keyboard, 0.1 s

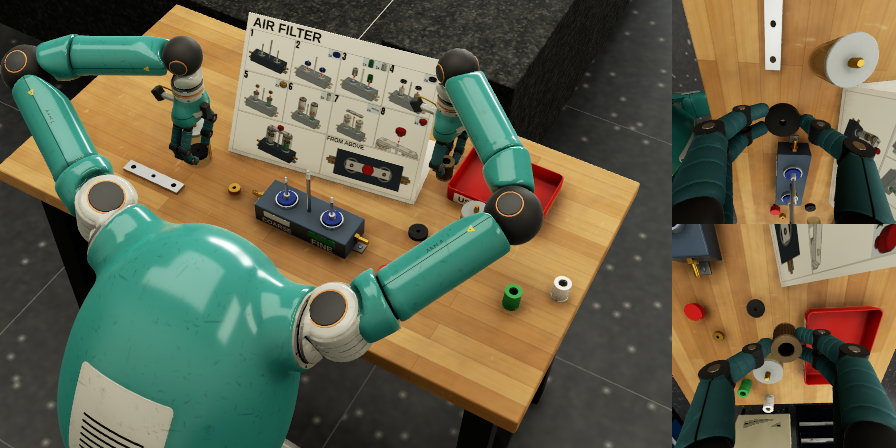R 210 1341 1268, 0 100 0, 50 0 87, 23, tips 0 -20 145, 12 20 146, -12 21 146. L -272 1368 1334, 0 100 0, 50 0 87, 33, tips 0 25 145, 12 -24 146, -12 -25 146. Base. Camera 2337, 0 77 64, 100 0 0

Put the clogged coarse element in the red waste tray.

R> d20 f6 w13 x15 thumb 0 1 -1 middle 0 -2 0 L> x16
